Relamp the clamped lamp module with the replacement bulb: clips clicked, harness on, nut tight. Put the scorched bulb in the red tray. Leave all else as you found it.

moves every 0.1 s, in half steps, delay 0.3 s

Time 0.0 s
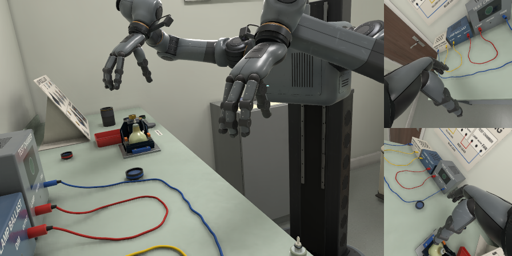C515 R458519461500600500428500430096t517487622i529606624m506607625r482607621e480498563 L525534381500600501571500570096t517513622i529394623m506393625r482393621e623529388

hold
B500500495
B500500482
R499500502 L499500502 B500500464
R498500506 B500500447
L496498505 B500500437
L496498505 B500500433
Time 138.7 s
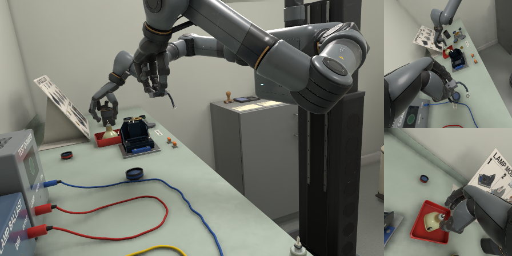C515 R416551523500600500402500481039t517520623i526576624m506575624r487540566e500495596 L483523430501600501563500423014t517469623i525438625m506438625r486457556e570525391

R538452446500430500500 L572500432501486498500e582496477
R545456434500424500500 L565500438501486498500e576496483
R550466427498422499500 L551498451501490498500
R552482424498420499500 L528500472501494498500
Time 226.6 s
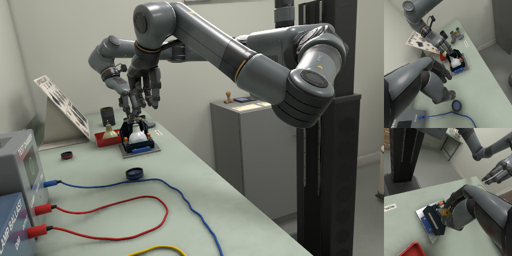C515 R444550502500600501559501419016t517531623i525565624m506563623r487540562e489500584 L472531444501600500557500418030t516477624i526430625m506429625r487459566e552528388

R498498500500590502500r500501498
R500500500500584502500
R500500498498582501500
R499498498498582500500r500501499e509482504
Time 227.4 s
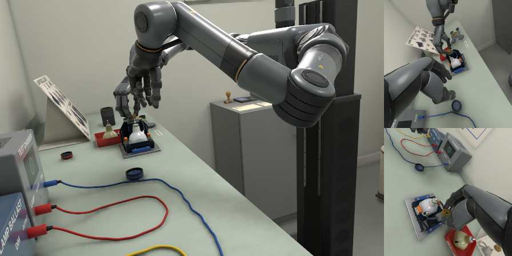C515 R445550502501600500429501430016t517531623i525565624m506562623r487542558e501489599 L472531444501600500557500418030t516477624i526430625m506429625r487459566e552528388

R498500500502616500500
R496500499502620500500e453494405
R496500499502620500500
R498500500502620499500e465498395
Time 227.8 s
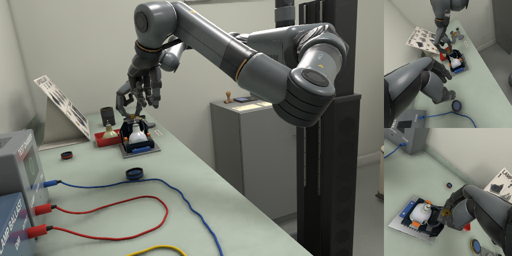C515 R445550502501600499400501497016t517531623i525564624m506563623r487542557e494489588 L472531444501600500557500418030t516477624i526430625m506429625r487459566e553528388

R498500501502596499500t502512497i500495499m500496499e482482411
R498498501504550499500t500501500i500499500m500499500
Rt500499500i500501500m500501500e501484480
Rt501499500i500502500m500501500
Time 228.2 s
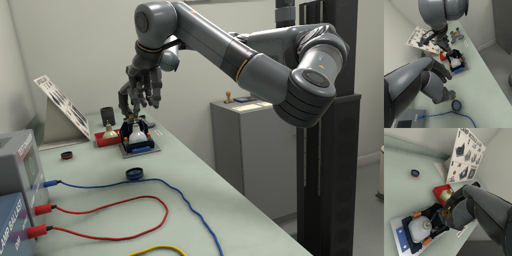C515 R445550501500600498434502575016t516531623i525564624m506563623r487542557e487487568 L472531444501600500557500418030t516477624i526430625m506429625r487459566e553528388

Rt501499500i500503500m500502500
Rt501499500i500503500m500503500
Rt500497499i500503500m500504500
Rt500497499i500501500
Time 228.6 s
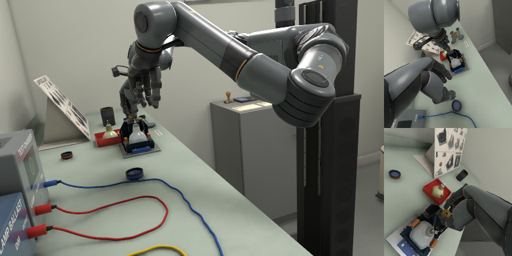C515 R445550501500600499444500583021t516527623i525566624m506564624r487542557e487485566 L472531444501600500557500418030t516477624i526430625m506429625r487459566e553528388

hold
Rt500498500i500501500m500502500r500499504
R502500500500478500500t500499501i500502500m500502500r500498506e507488514
R500500500500432500500m500502500r500498506
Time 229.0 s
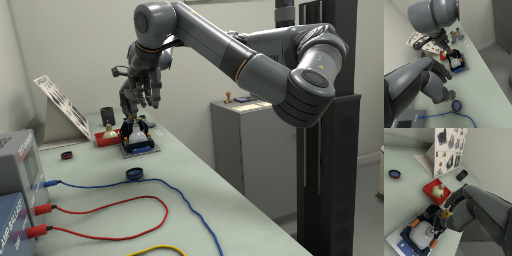C515 R445550501500600500444500583027t516525623i525569624m506568624r487542557e487485566 L472532444501600500557500418030t516477624i526430625m506429625r487459566e552528388

R500500502498396500500t501499501r500499505
R501500502498384500500i500501501m500501501r500500504
R501500502498382500500
R500500500498382500500e546508591
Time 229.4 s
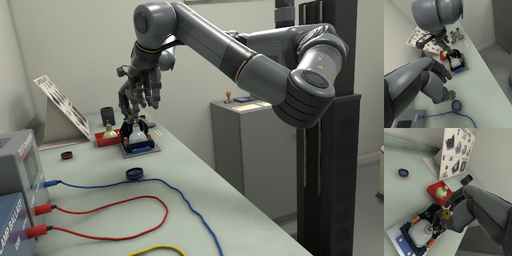C515 R445550501501600500420501560030t516523623i526570624m506570624r487540563e490484576 L472532443501600501557500418030t516477624i526430625m506429625r487459566e552528388

R500500500500384502500
R500498500498396501500
R500498502498408500500
R498498501498414500500e513492513
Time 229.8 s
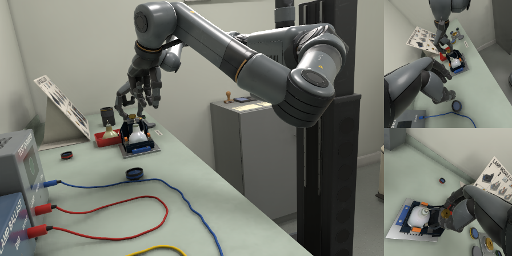C515 R445550502502600500401502487032t517522624i526571625m506571625r487540566e497485591 L472531444501600500557500418030t516477624i526430625m506429625r487459566e552528388

R498498500498420500500
R498498500498424500500
R498500500500420500500e476540488
R500500498500414500500e463574481
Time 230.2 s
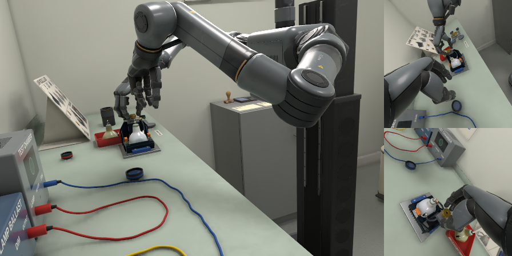C515 R445550502501600501441501419032t517522624i526571625m506571625r487540566e502485598 L472531444501600500557500418030t516477624i526430625m506429625r487459566e552528388

R500500500499408498500t500504500i500495500m500496500e457572463
R500500502499396498500t500510500i499490500m500490500
R500498500500386498500t500503499i500497499m500498499
R502500499502382499500t500511497i500495498m500495498r500500498
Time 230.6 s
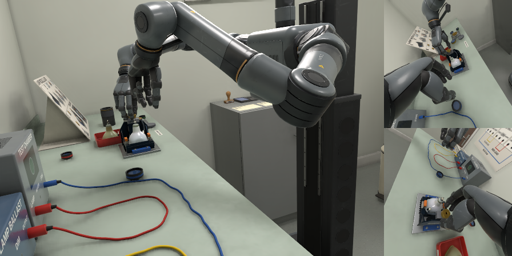C515 R445550502499600501499501400032t517522624i526571625m506571625r487540566e495497594 L472532444501600500557500418030t516477624i526430625m506429625r487459566e553528388

R500500498502392499500t501516495i499492497m500494497r500500497
R500500498502436499500t502522493i499489497m500490496
R502500499502488499500m500492497r500500497e496494483
R502500500502550500500i499489497r500500497
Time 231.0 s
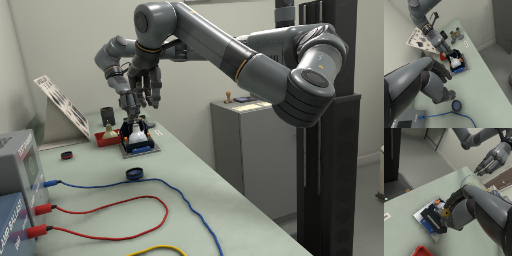C515 R444550502499600500573500432019t517529623i525565624m506565624r487540566e485504574 L472532444501600500557500418030t516477624i526430625m506429625r487459566e552528388

R502500500502596500500t502521493
R502500500500616500500t502517495i499491498m500495499r500500497e546474603
R500500500500616500500t502520494i499490497m500494498
R500500500500604500500t503521493i499489497m500493497r500501497
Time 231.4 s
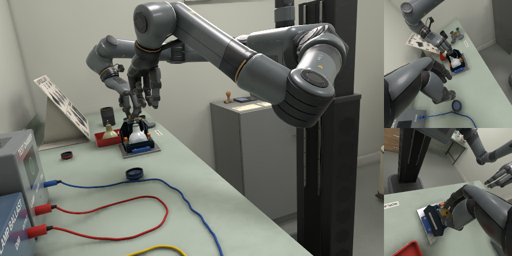C515 R444550502500600501567501426016t517531623i525564624m506562623r487540562e488503581 L472532444501600500557500418030t516477624i526430625m506429625r487459566e552528388

R500500500500592500500t503520493e542460551
R500502500500588502500r500501498
R500500498498586501500
R500500498498584500500
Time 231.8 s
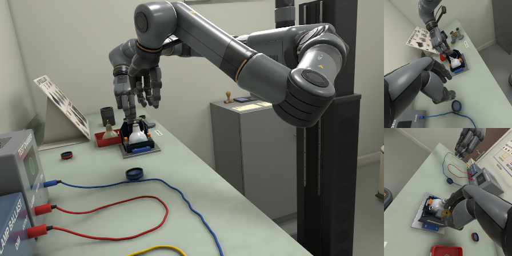C515 R445550502501600501492501400016t516531623i525564624m506563624r487541559e498495597 L472531444501600500557500418030t516477624i526430625m506429625r487459566e552528388

R499500498500586500500r500501499e502488499
R499502498500588500500
R499502498500592500500
R498502500500602500500e466500453
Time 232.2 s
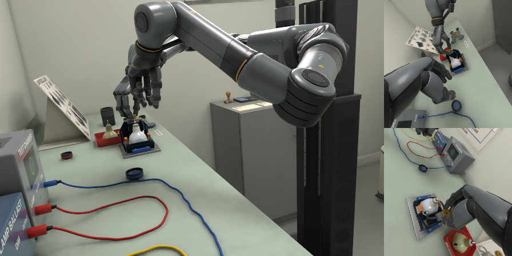C515 R445550502501600500434501425016t516531623i525564625m506563623r487541557e501491600 L472532444501600500557500418030t516477624i526430625m506429625r487459566e553528388

R498502500500614500500
R496502499502618500500
R496500499502618499500e453500401
R498502500502620499500
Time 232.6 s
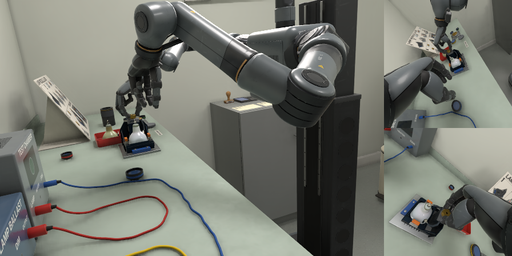C515 R445550502501600499401501489016t516531623i525564625m506563623r486542556e495491590 L472531444501600500557500418030t516477624i526430625m506429625r487459566e552528388

R498502500502612499500t503516495i499492497m500495498e476476400
R500500502502570499500t501505498i500497499m500498499e492464430
R500500502502524499500t500499500i500501500m500501500e501472469
R500500502502504499500i500501500m500501500
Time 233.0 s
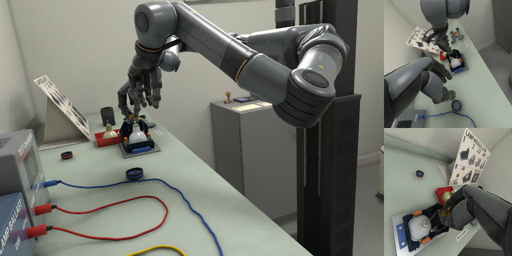C515 R445550501500600498421501561016t516530623i525564624m506563623r486542556e488491575 L472531444501600500557500418030t516477624i526430625m506429625r487459566e552528388

Rt501499500i500502500m500502500
Rt501498500i500503500m500503500
Rt501495500i501505500m500505500r500499502
Rt501495500m500505501r500499505
